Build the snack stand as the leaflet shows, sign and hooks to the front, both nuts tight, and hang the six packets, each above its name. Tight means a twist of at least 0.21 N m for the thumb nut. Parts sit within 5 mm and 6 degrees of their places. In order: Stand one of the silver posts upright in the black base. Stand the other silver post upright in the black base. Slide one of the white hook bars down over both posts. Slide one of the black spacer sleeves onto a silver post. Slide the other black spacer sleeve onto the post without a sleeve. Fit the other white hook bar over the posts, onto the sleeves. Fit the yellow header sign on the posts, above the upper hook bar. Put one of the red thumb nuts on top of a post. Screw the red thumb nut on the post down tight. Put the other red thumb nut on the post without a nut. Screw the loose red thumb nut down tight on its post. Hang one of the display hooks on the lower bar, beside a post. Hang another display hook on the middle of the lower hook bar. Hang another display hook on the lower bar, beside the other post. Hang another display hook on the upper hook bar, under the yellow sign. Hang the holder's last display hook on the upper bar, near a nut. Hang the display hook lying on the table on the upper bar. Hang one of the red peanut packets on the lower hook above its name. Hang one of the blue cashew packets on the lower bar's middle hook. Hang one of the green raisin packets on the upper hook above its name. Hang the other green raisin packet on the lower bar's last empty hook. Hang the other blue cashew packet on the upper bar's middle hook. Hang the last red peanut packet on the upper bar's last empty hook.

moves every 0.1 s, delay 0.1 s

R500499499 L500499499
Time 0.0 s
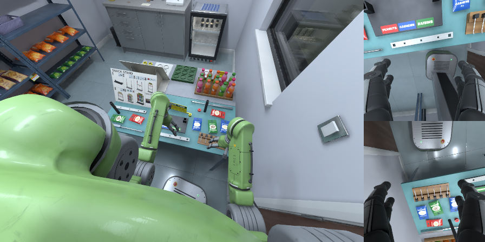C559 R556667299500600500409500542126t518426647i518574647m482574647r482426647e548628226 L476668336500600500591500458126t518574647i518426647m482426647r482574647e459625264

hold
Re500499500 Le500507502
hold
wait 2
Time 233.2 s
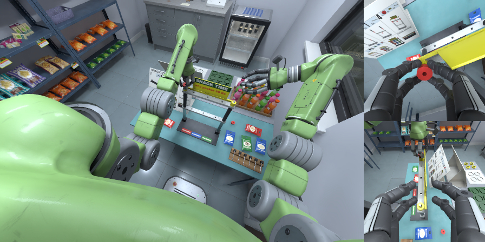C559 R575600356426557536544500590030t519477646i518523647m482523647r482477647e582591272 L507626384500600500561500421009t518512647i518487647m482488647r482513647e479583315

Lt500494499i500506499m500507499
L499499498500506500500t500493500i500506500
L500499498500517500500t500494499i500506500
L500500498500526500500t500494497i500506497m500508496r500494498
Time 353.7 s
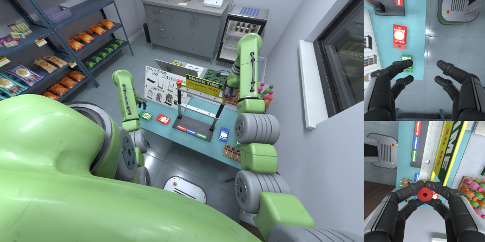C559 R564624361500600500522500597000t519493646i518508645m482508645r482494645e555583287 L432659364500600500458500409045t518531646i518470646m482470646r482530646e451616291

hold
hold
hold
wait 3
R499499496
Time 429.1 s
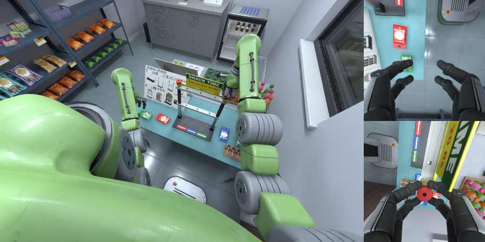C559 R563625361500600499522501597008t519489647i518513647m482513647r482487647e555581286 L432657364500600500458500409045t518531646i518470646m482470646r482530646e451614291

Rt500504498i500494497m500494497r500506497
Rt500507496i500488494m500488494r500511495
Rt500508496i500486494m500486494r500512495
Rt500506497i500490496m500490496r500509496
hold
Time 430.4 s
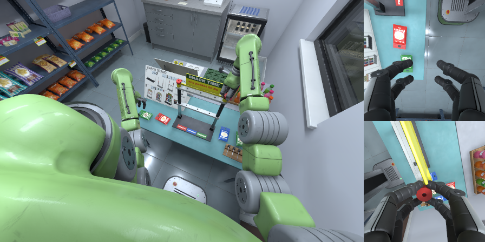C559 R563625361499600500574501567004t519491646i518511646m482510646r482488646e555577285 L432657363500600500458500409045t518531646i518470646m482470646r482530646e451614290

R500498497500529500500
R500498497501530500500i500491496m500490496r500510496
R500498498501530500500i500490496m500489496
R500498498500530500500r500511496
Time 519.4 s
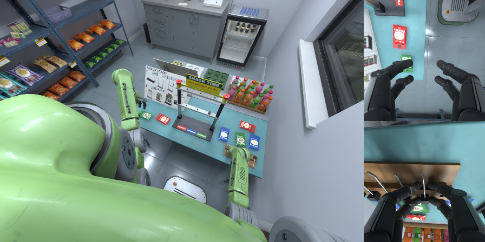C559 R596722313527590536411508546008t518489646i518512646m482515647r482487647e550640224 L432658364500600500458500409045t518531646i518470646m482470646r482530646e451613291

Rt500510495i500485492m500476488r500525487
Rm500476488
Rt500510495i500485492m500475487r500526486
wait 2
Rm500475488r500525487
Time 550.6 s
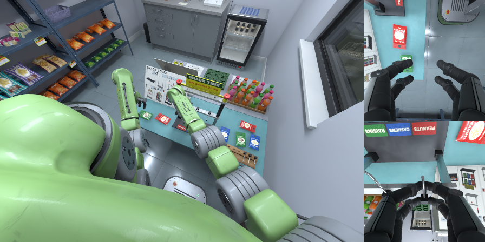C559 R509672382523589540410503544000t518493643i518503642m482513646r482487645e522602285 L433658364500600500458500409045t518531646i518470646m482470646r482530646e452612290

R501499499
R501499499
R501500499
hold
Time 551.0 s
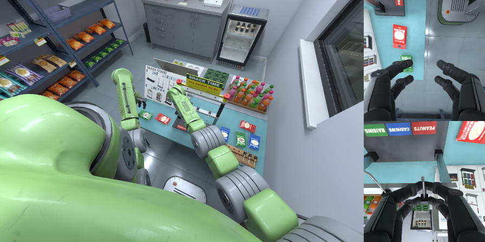C559 R509672382523589540410503544000t518493643i518503642m482513646r482487645e522602286 L433658364500600500458500409045t518531646i518470646m482470646r482530646e452612290

R501501498
R500502498
R500503498
R501504498
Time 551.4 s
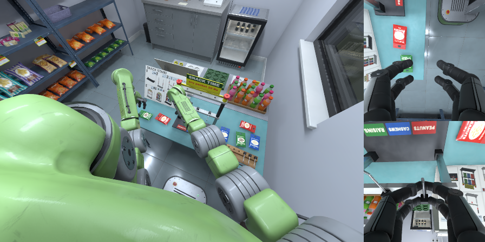C559 R509672383523589540410503544000t518493643i518503642m482513645r482487645e522601286 L433657364500600500458500409045t518531646i518470646m482470646r482530646e452612290

hold
R501499498
hold
hold
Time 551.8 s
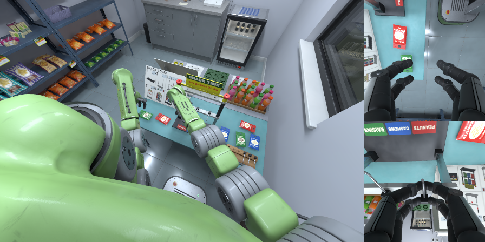C559 R509672383523589540410503544000t518493643i518503642m482513646r482487645e522601286 L433658364500600500458500409045t518531646i518470646m482470646r482530646e452612291

hold
hold
hold
hold
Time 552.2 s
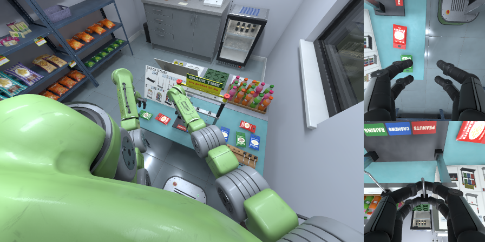C559 R509672382523589540410503544000t518493643i518503642m482513646r482487645e522601286 L433658364500600500458500409045t518531646i518470646m482470646r482530646e452612290

hold
R501499499
R501498499
R501497498
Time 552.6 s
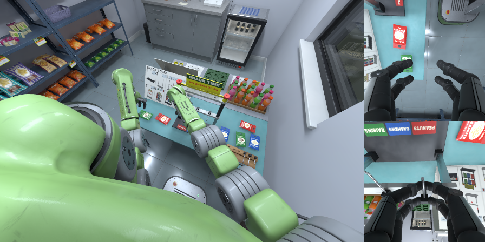C559 R509672382523589540410503544000t518493643i518503642m482513646r482487645e522601286 L433658364500600500458500409045t518531646i518470646m482470646r482530646e452612290

R500496498
hold
hold
hold
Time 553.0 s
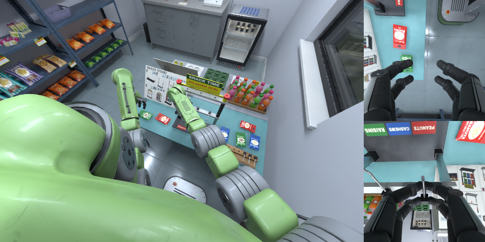C559 R509671382523589540410503544000t518493643i518503642m482513646r482487646e522601286 L433658364500600500458500409045t518531646i518470646m482470646r482530646e452612290

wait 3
R501499498501500499500
hold
R502499498502500500500
R502499499
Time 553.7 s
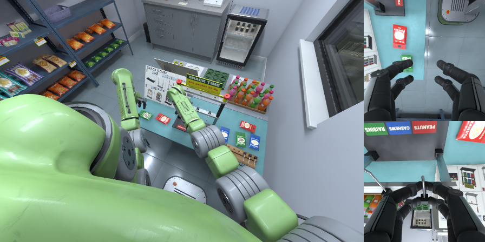C559 R509671382524588540410504544000t518493643i518503642m482513646r482487646e522601286 L433658364500600500458500409045t518531646i518470646m482470646r482530646e452612290

R501500499
R501501499
R501502499
R501501499
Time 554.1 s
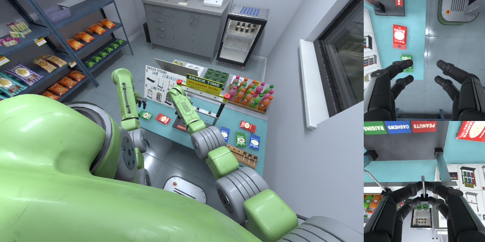C559 R509672383523588541410503544000t518493643i518503642m482513646r482487646e522602285 L433658364500600500458500409045t518531646i518470646m482470646r482530646e452612290

R500501498
R501502497
R501502498
R502501499
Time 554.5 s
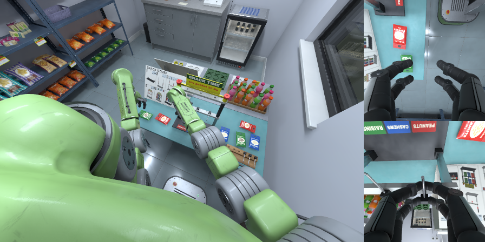C559 R509673383523588542410503544000t518493643i518503642m482513646r482487646e522602285 L433658364500600500458500409045t518531646i518470646m482470646r482530646e452612290

R502501499
R501501498
R501501498
R501501498
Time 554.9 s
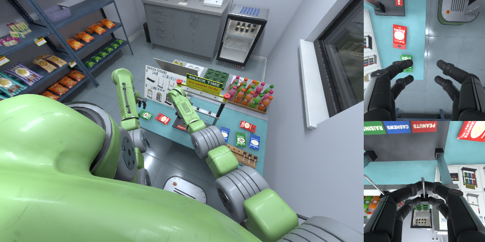C559 R509674383523588541410503544000t518493643i518503642m482513646r482487645e522602286 L433658364500600500458500409045t518531646i518470646m482470646r482530646e452612290

R501501498
R501502497
R501502498
R501502498
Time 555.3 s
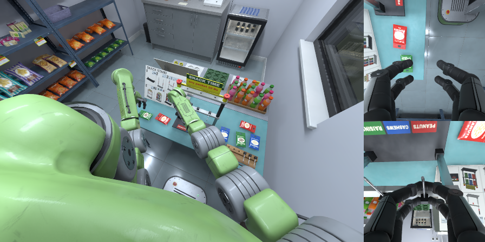C559 R509675383523588542410503544000t518493643i518503642m482513646r482487645e523603286 L433658364500600500458500409045t518531646i518470646m482470646r482530646e452612290

R501502498
R501502498
R501503497
hold
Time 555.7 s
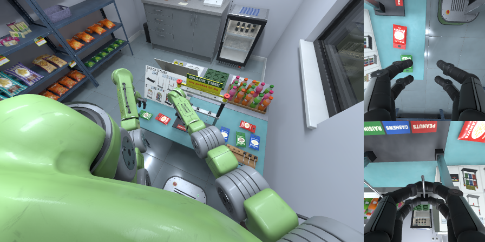C559 R509675383523588542410503544000t518493643i518503642m482513646r482487645e522603286 L433657364500600500458500409045t518531646i518470646m482470646r482530646e452612290

R500503498
R501499499
hold
R501500499500500500500
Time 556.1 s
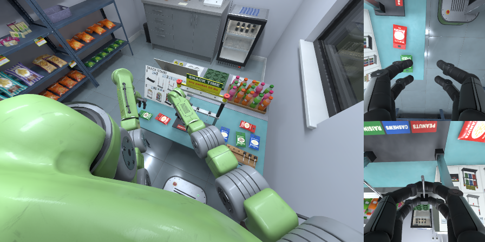C559 R509675383524588542410503544000t518493643i518503642m482513646r482487645e522603286 L433658364500600500458500409045t518531646i518470646m482470646r482530646e452612291

R501500498
hold
hold
hold
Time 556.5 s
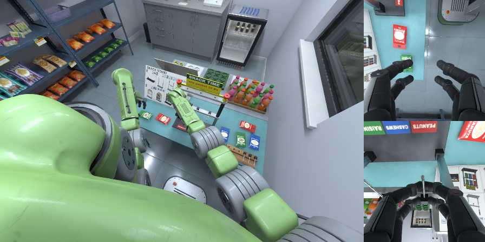C559 R509675383524588542410503544000t518493643i518503642m482513646r482487645e522603286 L433657364500600500458500409045t518531646i518470646m482470646r482530646e452612290

R501499498t500509495i500487493m500476488r500524488
R501497498t500500499i500499499m500488495r500512495
R501494497t500491503i500512504m500502500r500498500
R500489495t500489503i500516504m500506501r500494501
R497484490m500506501r500493501
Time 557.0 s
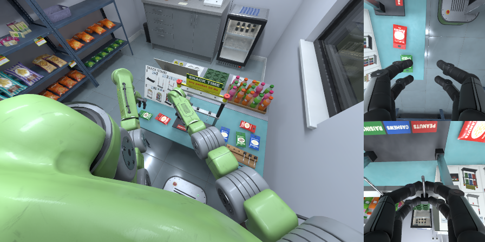C559 R509674382524588542410503544005t518488645i518508644m482515646r482486646e523603285 L433658364500600500458500409045t518531646i518470646m482470646r482530646e452612290

R495480487i500507502m500505501
R495483485m500502500r500498500
R495486487
R496491490m500499500r500501500
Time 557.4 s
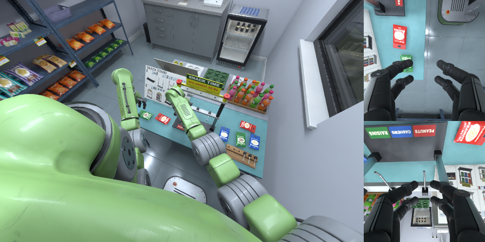C559 R507667378523588542410503544022t518481646i518519647m482520647r482480647e523605280 L433657364500600500458500409045t518531646i518470646m482470646r482530646e452612290

R498494494
R499497496
R500497498
R501499498
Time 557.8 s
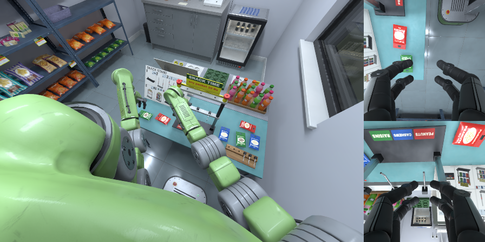C559 R506665376524588542410503544022t518481646i518519647m482519647r482481647e522606278 L433658364500600500458500409045t518531646i518470646m482470646r482530646e452612290

hold
R502499497
R506498489
R512497480
R521498471
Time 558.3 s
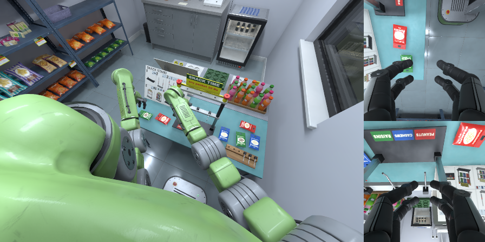C559 R507665374523588542410503544022t518481646i518519647m482519647r482481647e523607276 L433658364500600500458500409045t518531646i518470646m482470646r482530646e452612290

R529498465
R536499464
R540499466
R541499469
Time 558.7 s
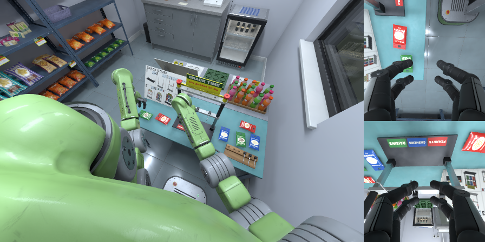C559 R517664361523588542410502544022t518481646i518519647m482519647r482481647e531616262 L433657364500600500458500409045t518531646i518470646m482470646r482530646e452612290

R541500471
R541500472
R542500473
R542502474
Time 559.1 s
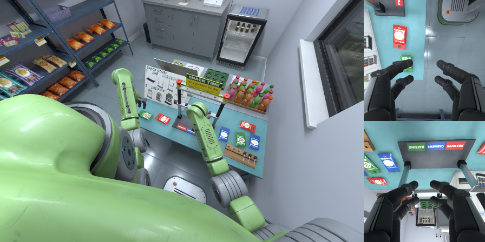C559 R534664349523588542410502544022t518481646i518519647m482519647r482481647e540622248 L432658364501600500458500409045t518531646i518470646m482470646r482530646e451612291

R542506474499501499500
R541510475
R540514477
R538516478499501498500
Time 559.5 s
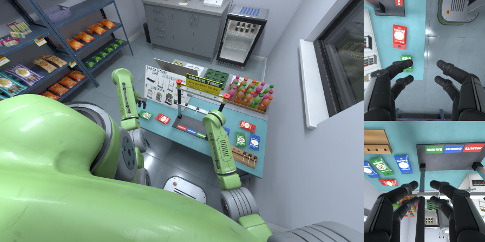C559 R551666338523588541411503545022t518481646i518519647m482519647r482481647e546625236 L432658364500600500458500409045t518531646i518470646m482470646r482530646e451612291

R537517478
R537520478
R538521479499500499500
R538522480
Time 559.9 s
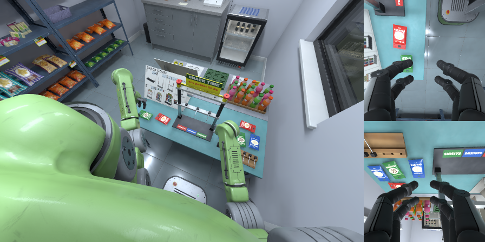C559 R566674329525588540411504545022t518481646i518519647m482519647r482481647e548628226 L432658364500600500458500409045t518531646i518470646m482470646r482530646e451612291

R538521480500501498500
R539520479500501498500
R539519479
R538519478499501499500
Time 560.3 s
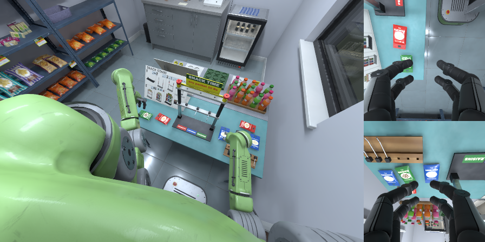C559 R582683320526588539411506545022t518481646i518519647m482519647r482481647e548630220 L432658364500600500458500409045t518531646i518470646m482470646r482530646e451612291

R537520476
R535523477499501498500
R534527478
R529532482
